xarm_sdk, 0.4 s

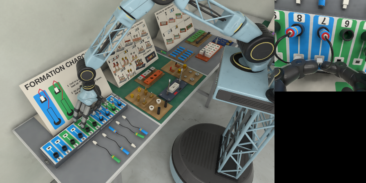R 734 381 52, 1 4 -100, 26 97 4, 5, tips 0 -16 158, 30 98 175, 0 12 160, -30 95 176. Base. Camera 245 956 915, 27 -66 -70, -92 -38 1
arm.set_servo_cartesian([734.1, 381.0, 52.3, 177.5, 0.1, 165.2])
arm.set_gripper_position(25)
arm.move_thumb(0.0, -15.9, 157.7)
arm.move_index(30.3, 98.3, 175.4)
arm.move_middle(0.0, 11.9, 160.2)
arm.move_ring(-30.3, 95.1, 176.3)
base.move(0.0, 0.0, 0.0)

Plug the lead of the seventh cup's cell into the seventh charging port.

arm.set_servo_cartesian([734.3, 381.2, 45.9, 177.4, 0.1, 165.2])
arm.set_gripper_position(0)
arm.move_thumb(0.0, -7.6, 153.6)
arm.move_index(30.3, 98.2, 175.5)
arm.move_middle(0.0, -1.0, 153.6)
arm.move_ring(-30.3, 95.0, 176.4)
